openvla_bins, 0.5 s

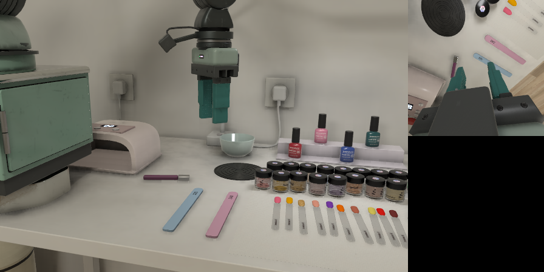R 17 -42 700, -1 97 24, 45 22 -87, 44. Camera 282, 0 -97 -24

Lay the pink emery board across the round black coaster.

133 187 84 128 25 102 119
